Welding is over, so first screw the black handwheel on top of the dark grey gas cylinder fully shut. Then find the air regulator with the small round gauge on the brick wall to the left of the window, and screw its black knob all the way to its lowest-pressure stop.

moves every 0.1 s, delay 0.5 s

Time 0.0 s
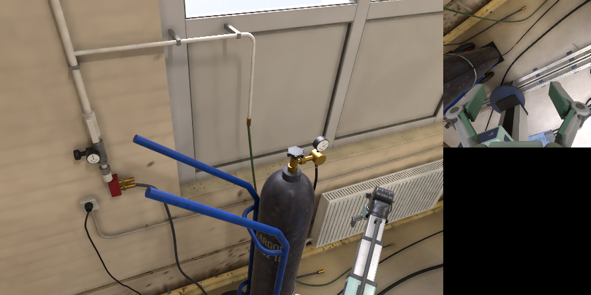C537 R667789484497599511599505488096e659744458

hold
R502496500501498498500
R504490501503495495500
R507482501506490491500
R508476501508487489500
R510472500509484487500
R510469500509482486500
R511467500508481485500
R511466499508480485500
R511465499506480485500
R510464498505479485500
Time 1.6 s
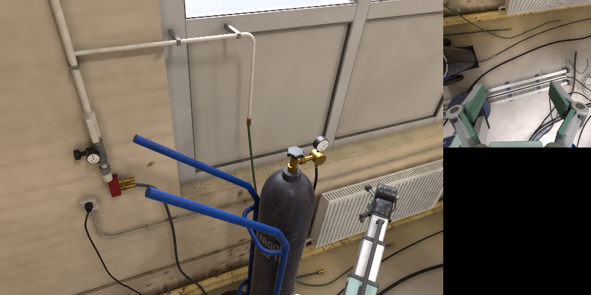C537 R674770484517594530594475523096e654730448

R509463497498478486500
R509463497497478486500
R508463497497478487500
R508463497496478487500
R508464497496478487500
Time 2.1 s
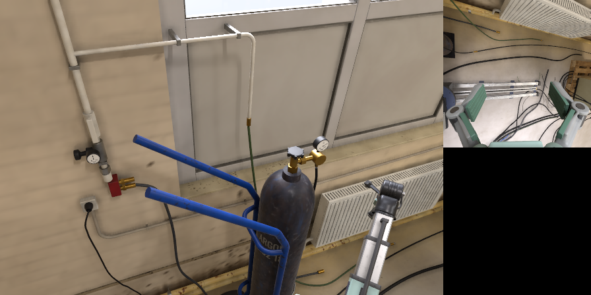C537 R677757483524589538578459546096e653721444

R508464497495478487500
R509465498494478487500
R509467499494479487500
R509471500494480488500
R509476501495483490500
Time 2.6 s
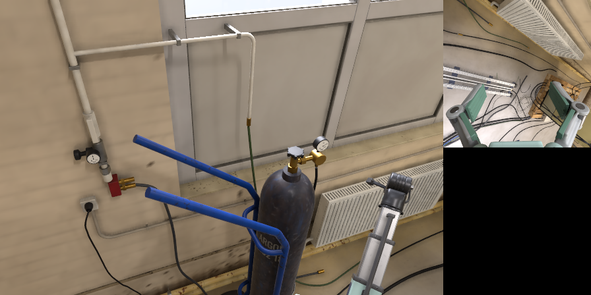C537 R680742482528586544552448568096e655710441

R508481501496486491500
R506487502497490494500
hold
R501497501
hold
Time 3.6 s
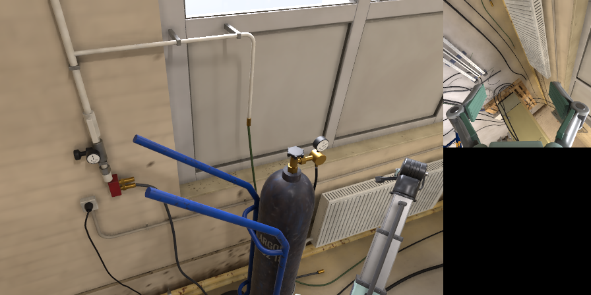C537 R686723482530583546503450587096e659693440

R500482500e500482500
R500477500e500477500
R500472500e500472500
R500467500e500467500
R500467500e500467500
R500467500e500467500
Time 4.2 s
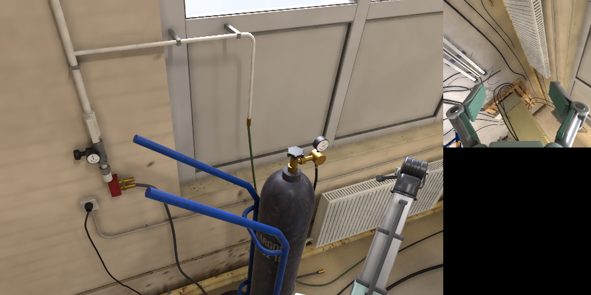C537 R686721482530583547504450587096e659692440

R500470500e500470500
R500471500e500471500
R500471500e500471500
R500471500e500471500
R500471500e500471500
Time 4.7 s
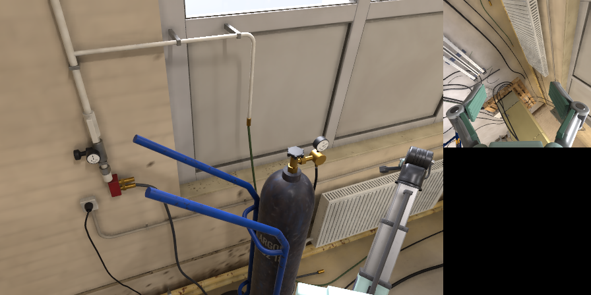C537 R686709482530583547504450587096e659681440

R500471500e500471500
R500470500e500470500
R500469500e500469500
R500469500e500469500
R500469500e500469500
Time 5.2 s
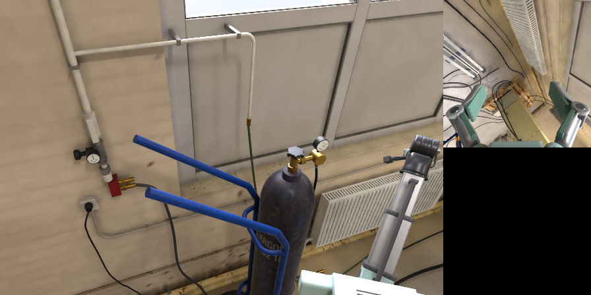C537 R686696482530583546504450587096e659666440

R500470500e500470500
R500471500e500471500
R500472500e500472500
R500472500e500472500
R500472500e500472500
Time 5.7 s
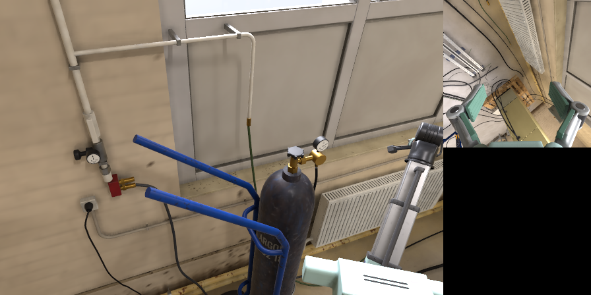C537 R686685482530583546504450587096e659657440

R500472500e500472500
R500472500e500472500
R500472500e500472500
R500471500e500471500
R500471500e500471500
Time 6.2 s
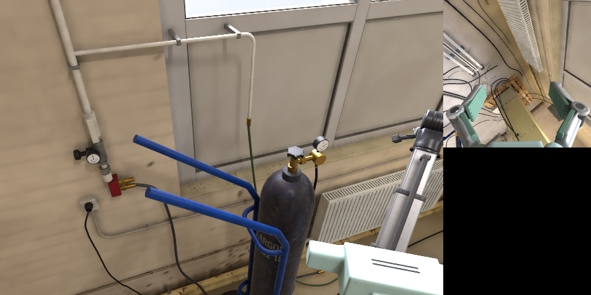C537 R686672482530583546504450587096e659643440

R500471500e500471500
R500474500e500474500
R500478500e500477499
R500483500e500483500
R500489500e500488499
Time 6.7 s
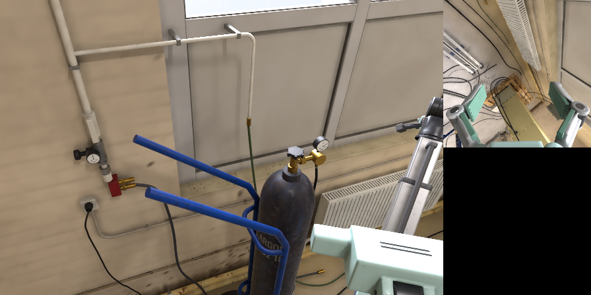C537 R686661482530583546504450587096e659631440

hold
hold
hold
hold
B500501500
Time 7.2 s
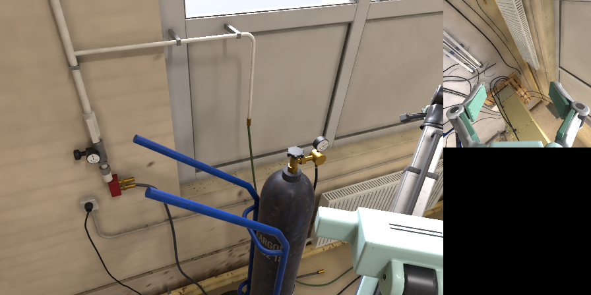C537 R686652482530583546504450587096e659623440

B500505500
B500511500
B500518500
B500525500
B500532499
R499499500 B501539499
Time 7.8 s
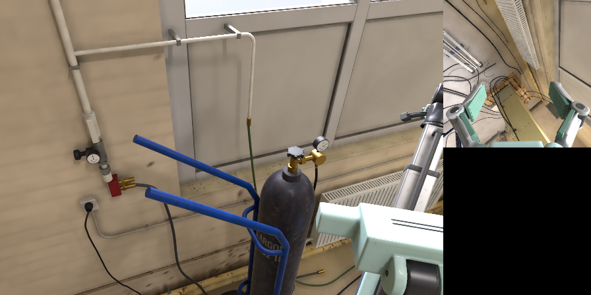C537 R686652482530583546504450587096e659622440

B501545499
B500550500
B500555500
B500560500
B500564499
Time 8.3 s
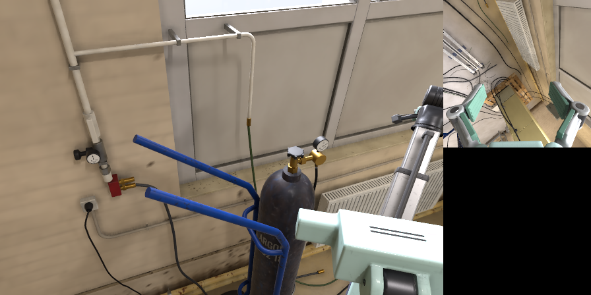C537 R675652477530583546504450587096e650622437

B501568499
B501571499
B500573499
B500575499
B500577499
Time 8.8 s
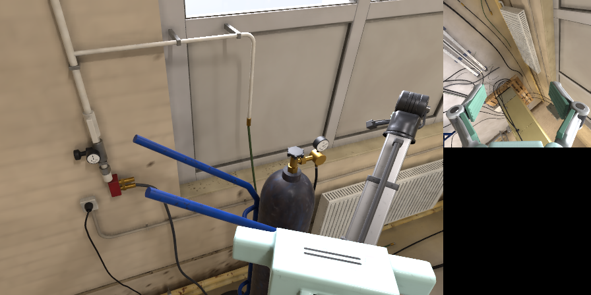C537 R646652467530583546504450587096e619622425

B500578499
B500578499
B500578499
B500576500
B500574500
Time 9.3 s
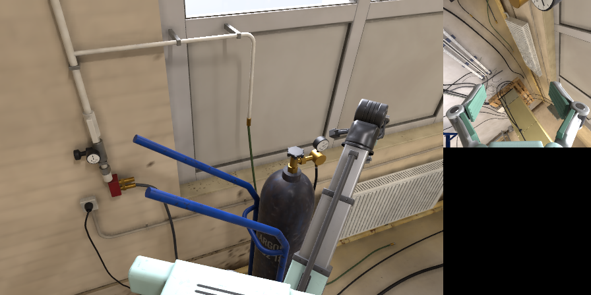C537 R615652455530583546504450587096e592622415

B500572499
B500569499
B500566499
B500561499
B500557499
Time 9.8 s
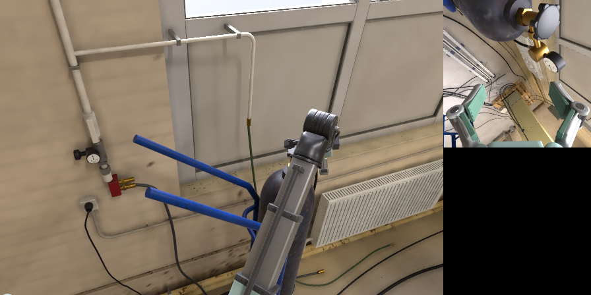C537 R574652440531583546504450587096e548622399

B500552500
B500546500
B499540500
B499534499
B500528499
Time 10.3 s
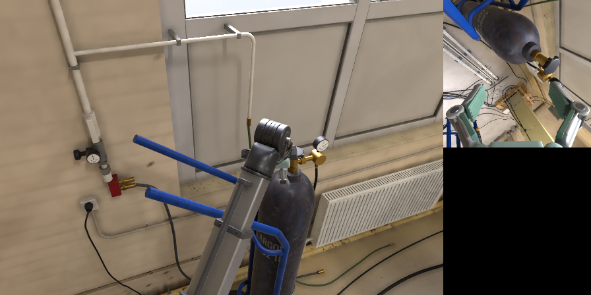C537 R547652430531583546505450587096e522622390

B501521500
B500514500
hold
hold
hold
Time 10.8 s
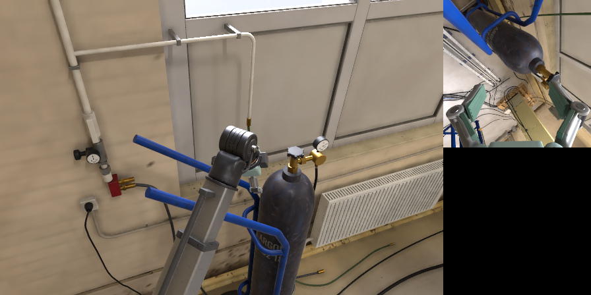C537 R527652422531583546505450587096e501622382

hold
hold
hold
hold
R505500505498496498500
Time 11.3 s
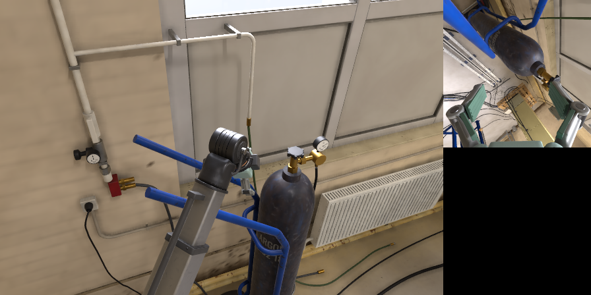C537 R523652421531583546505450587096e495622380

R511500511497492495500
R518500519495487493500
R521499523494484491500
R523499525493481490500
R524499526493480489500
R525500528492479489500
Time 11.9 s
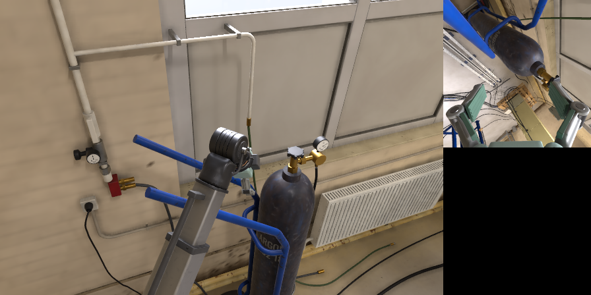C537 R523652421531583546503451587096e496622381

R526499528492479488500
R525499528492479489500
R525500527492479489500
R525500527491479490500
R525499527491479490500
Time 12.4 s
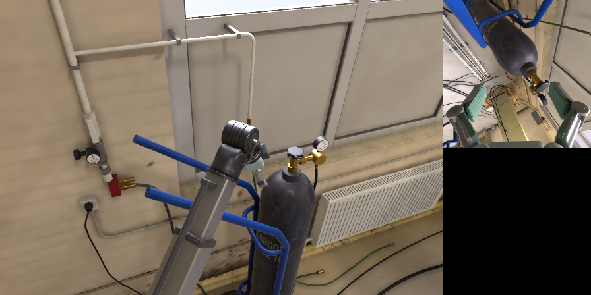C537 R532652431531583546476460589096e505621390

R525500527491479490500
R525500527491479491500
R525500526490479492500
R524500526489479492500
R524501525489479493500
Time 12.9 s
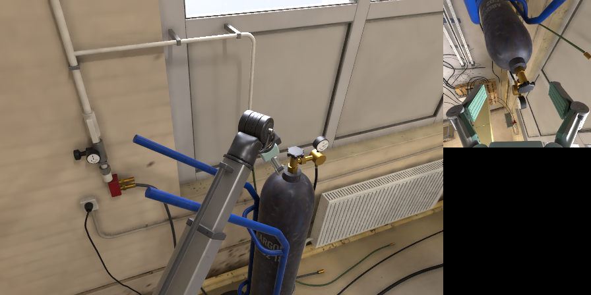C537 R541652441530584545449474582096e513620399

R523502525489478494500
R523501523488479495500
R523502522487479497500
R522502521486480498500
R521502520486480499500
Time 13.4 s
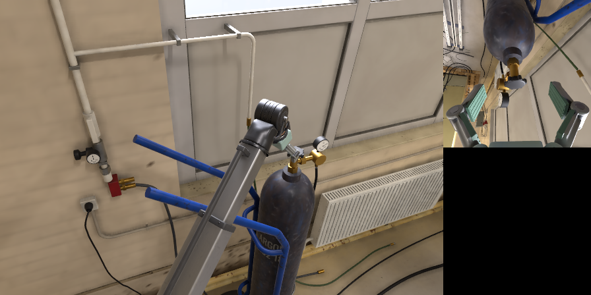C537 R552652452527587541423494563096e525617414

R518502518486482500500
R515503515487484500500
R512503513489487501500
R509503510491489501500
R506501507493492501500
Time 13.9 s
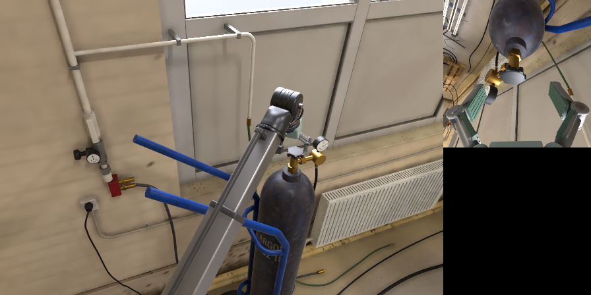C537 R561652462521592533408507538096e538614428

R504501504
hold
hold
hold
hold
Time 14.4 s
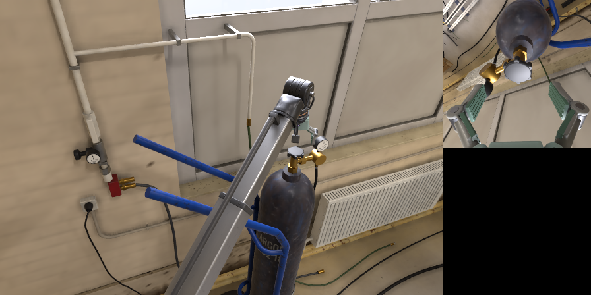C537 R566653467515596522402511519096e545612437

hold
hold
R500501500
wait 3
R500509502498501501497
R501519503496501503493
R501528504494502505500
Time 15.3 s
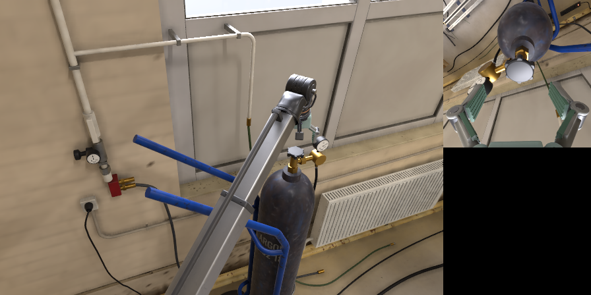C537 R567654468514597519402511514096e546612440

R502532504494502505495
R501529502494502505500
R501526501495502504496
R500521501496502504500
R501516501497501503500
hold
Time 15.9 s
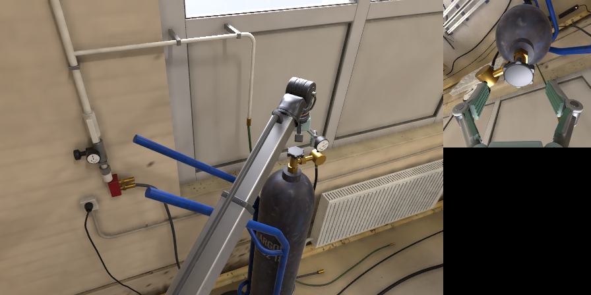C537 R567660469511598515402509515087e549618443

hold
hold
R500501501500500500463
hold
hold
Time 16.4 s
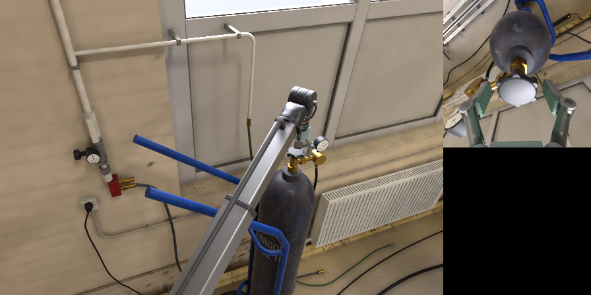C537 R567668469506599509402505517081e551624446

R500500500
hold
hold
R500500500500501500500
R500500500500508500500
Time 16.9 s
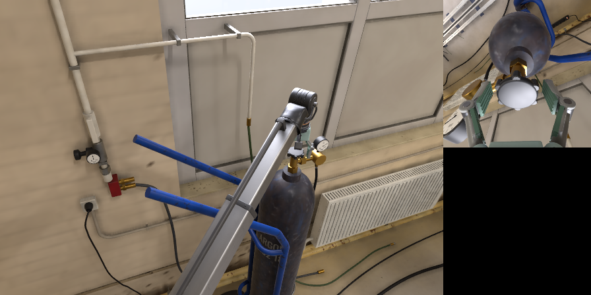C537 R568669469506600508402504517073e551625447

R500500500501517501500
R500500500502530502500
R500500500503541504500
R500500500504553505500
R500500500505561507500
R499500500507567508500
R499500500507569508500
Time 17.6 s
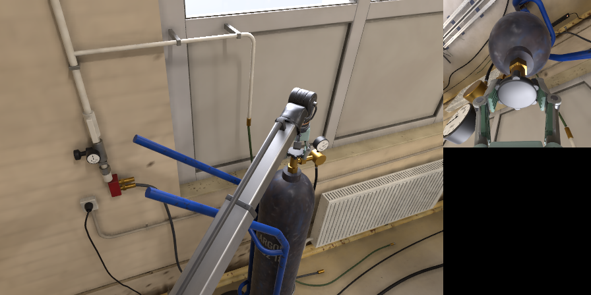C537 R567669470506600508403504523056e551625447

R499499500508570507500
R500499500508570506500
R500499500508570505500
R500499500508571505500
R500499500508571504500
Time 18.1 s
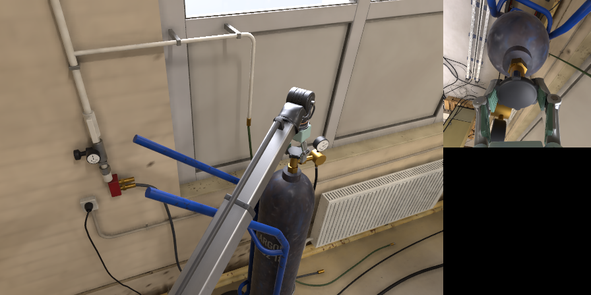C537 R568670469508600505439501580057e550625448

R500499501507570504500
R500499501506568503500
R500499501506566503500
R500499501505562503500
R500499501504556503500
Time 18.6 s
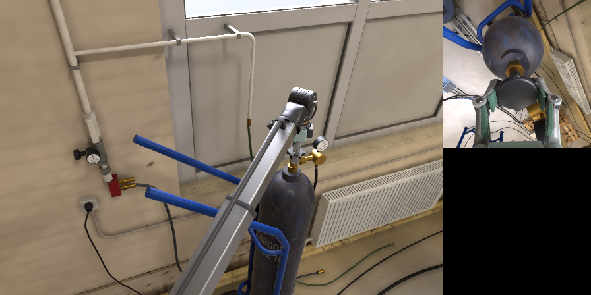C537 R568670469505600505530494595057e552625448

R500499501503549504500
R500499501502542504500
R500499501502533505500
R500499501502526505500
R500499501502519505500
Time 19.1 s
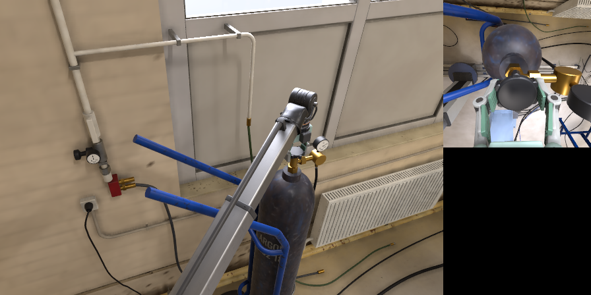C537 R568670469506599508596492526056e551625447

R500499501502515505500
R500500500
R500500499501508502500
hold
hold
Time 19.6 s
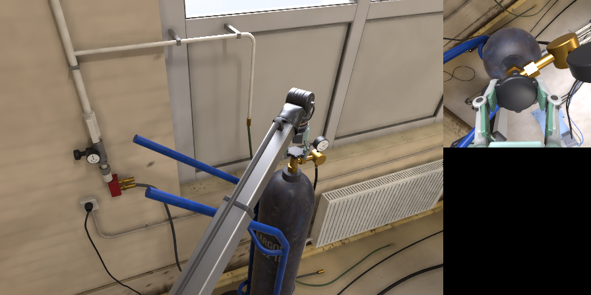C537 R568670469509599507598493479057e550625447

hold
hold
hold
hold
hold
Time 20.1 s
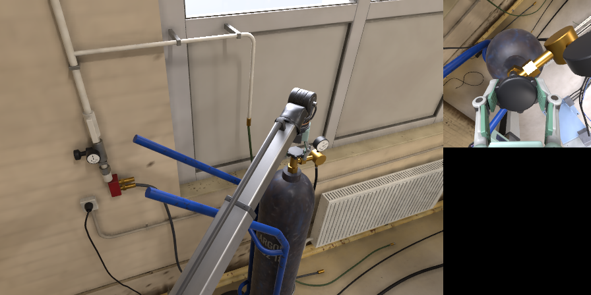C537 R568669470506599508595497469057e551625447

hold
R500499499500503501522
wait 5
R499493499501500499500
R499479497502499498500
R496466489502497495500
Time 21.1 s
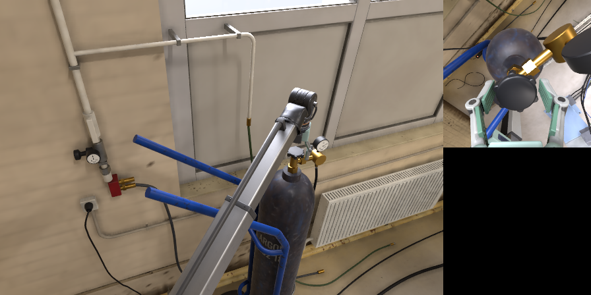C537 R568669469506600508594497467079e551625447

R490457476501495491500
R484462460499492488500
R478474446496489486500
R475489436493487485500
R474500432491486485500
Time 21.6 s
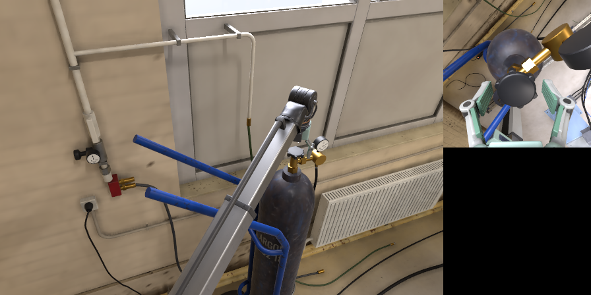C537 R567666469507599509594497467079e551623446

R474507430490485486500
R474510430490485486500
R475511430490486486500
R475512430490486486500
R474512431490486486500
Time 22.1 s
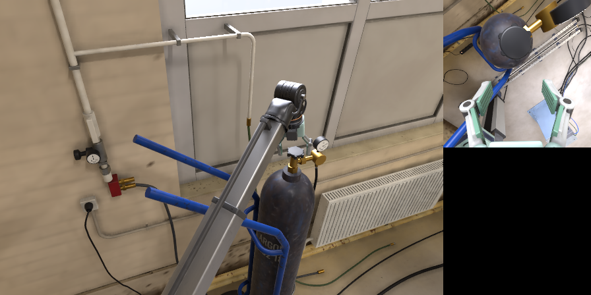C537 R560655451522597508596480479079e538613432

R474512431489486486500
R473513432489486486500
R471513432489486486500
R470514433489486486500
R468514434489486485500
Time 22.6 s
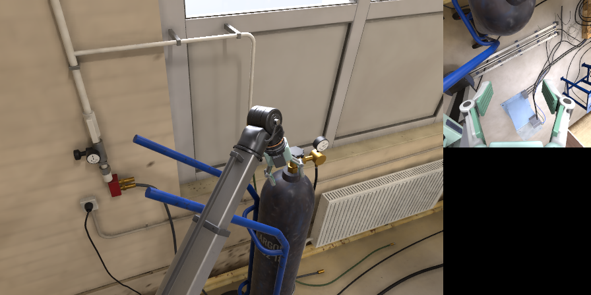C537 R549659420542591501591458505079e514623403

R466515436489487484503
R463516438488487484503
R459517442487487484495
R456519448486486484500
R452520458485486485490
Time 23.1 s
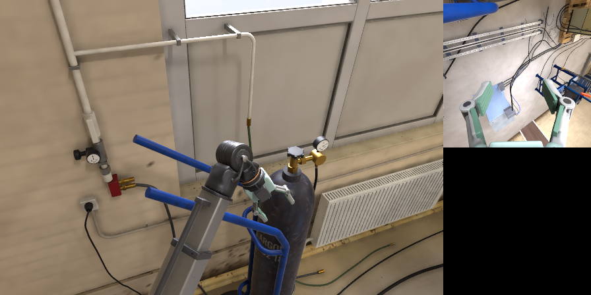C537 R538664393559581499578444529079e494635378

R448520468484487485500
R443519481483488486500
R438517493482489486500
R435513505482489487495
R433510514482490487500
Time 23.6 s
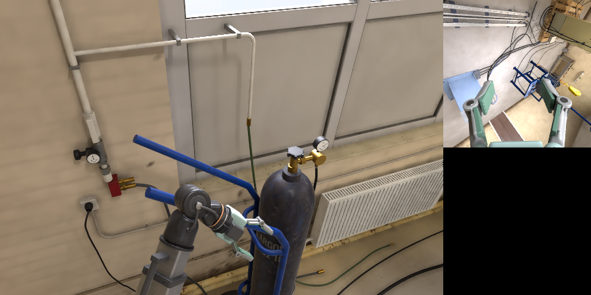C537 R523670373574567499558436550072e475648360

R432507522483491487500
R432505528484492486500
R433504533485492485495
R434504537486492484500
R436505540486492483497
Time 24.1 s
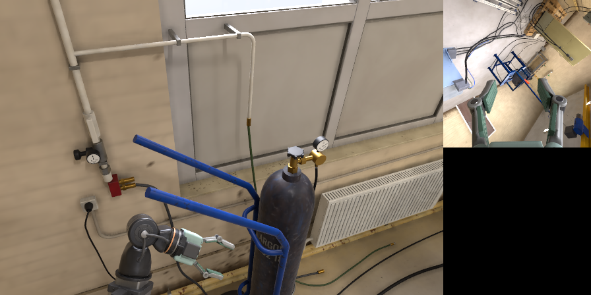C537 R497677368587549499533443575066e444667351

R438506543487492483500
R440507546487492482500
R441508549487492481500
R442509550487492481495
R442511552488492481500
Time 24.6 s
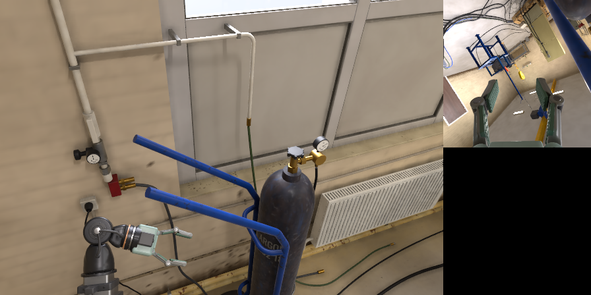C537 R471679380596530501513455589058e420677360

R443512552488492481500
R444512553489492481500
R444512553489492481500
R444511553489492481500
R444510553489492481500
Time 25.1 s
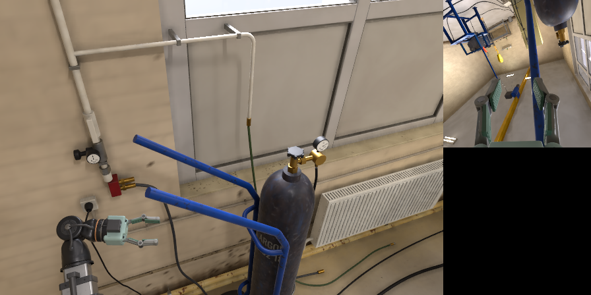C537 R450682396599507507496470595053e403687370

R444510552489492481500
R444510552489492481500
R444510552490492481500
R444510552490492481500
R444510552490493481500
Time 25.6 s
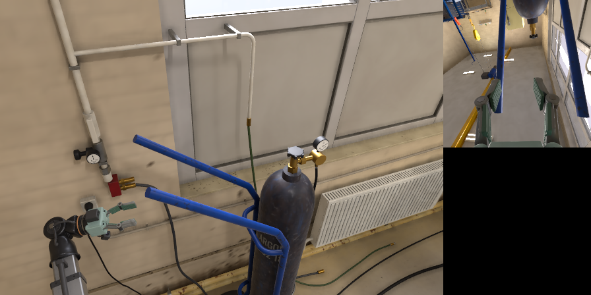C537 R427686416597483518480488597053e385701383

R444509551490493481500
R444510551490493480500
R444511551490493480500
R444511551490492481500
R443512550489493481500
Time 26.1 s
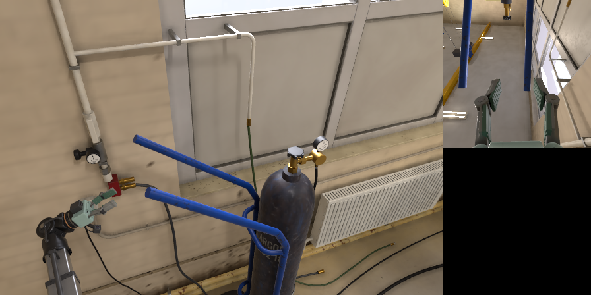C537 R403690439586460533469511594053e367716399

R443512550489493481500
R443513549490493480500
R444513550490492481500
R445514548490493481500
R448513545491493482500
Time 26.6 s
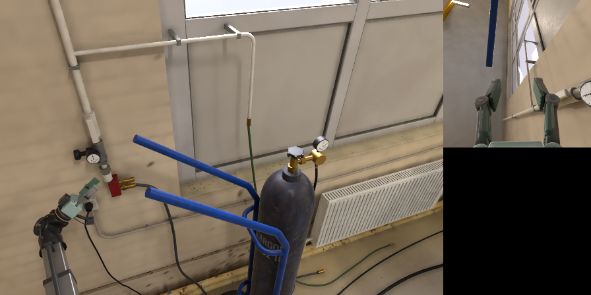C537 R383694457571446545466530589053e357725409

R454512540492494484500
R462510533493495487500
R473507524495496490500
R484504514
hold
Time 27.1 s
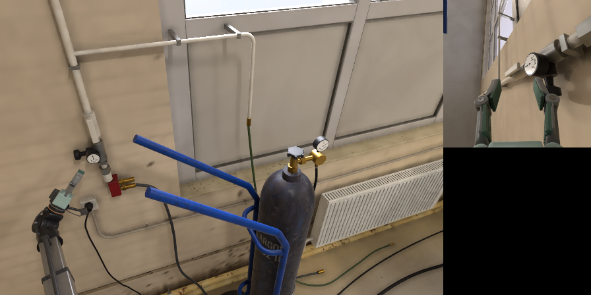C537 R358700479549437560470553579053e344735423

R498500502
hold
hold
hold
R503494505
